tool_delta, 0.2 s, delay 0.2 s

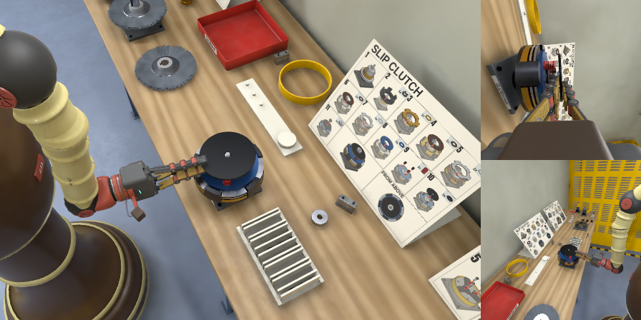R -100 830 520, 95 -5 31, -4 -100 -2, 6. Base. Camera 962, 0 84 54, 100 0 0

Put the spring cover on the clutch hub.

R500493499498500500495 B500500500
